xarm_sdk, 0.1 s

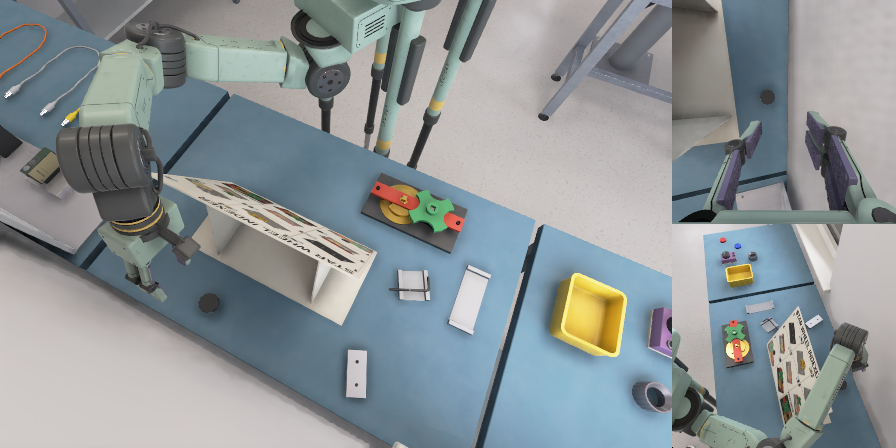R 750 250 235, 24 11 -96, 89 38 27, 56. Base. Camera 640 535 776, -27 -30 -92, -77 64 2
arm.set_servo_cartesian([749.5, 249.5, 235.1, 164.6, -0.1, 113.3])
arm.set_gripper_position(397)
base.move(0.0, 0.0, 0.0)

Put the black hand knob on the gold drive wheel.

arm.set_servo_cartesian([755.0, 253.3, 206.7, 169.2, -0.1, 113.3])
